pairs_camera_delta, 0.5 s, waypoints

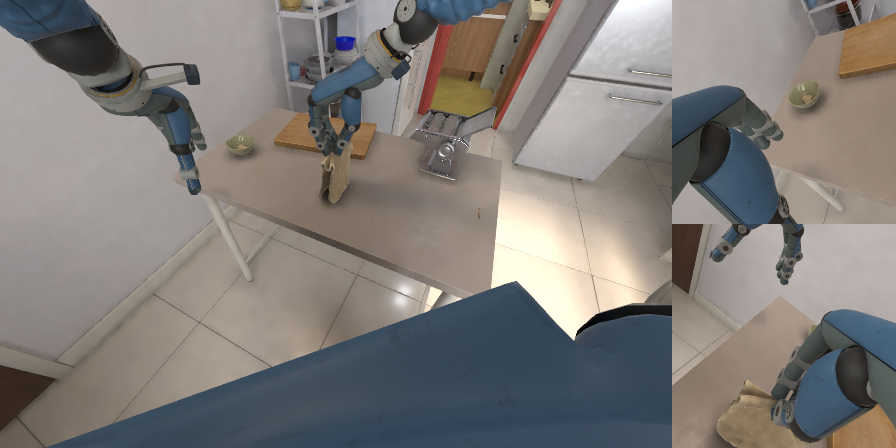R -5 -207 667, -2 66 75, -95 -25 19, 0, tips 28 66 196, 37 93 200, 8 90 198, -22 87 194. L -346 -152 610, 0 67 74, 32 71 -63, 154, tips 26 17 196, 37 -167 198, 7 -168 200, -22 -169 194. Camera 521, 0 -67 -75

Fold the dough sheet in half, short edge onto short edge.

R: position x=-1 y=-10 z=-11 rotation rx=+0.0 ry=+0.0 rz=+0.0 thumb thumb_x=+2 thumb_y=+25 thumb_z=-10 index index_x=-1 index_y=-19 index_z=-7 middle middle_x=+0 middle_y=-6 middle_z=-3 ring ring_x=+0 ring_y=+0 ring_z=+0 | L: position x=+0 y=+0 z=+0 rotation rx=+0.1 ry=+0.0 rz=+0.0
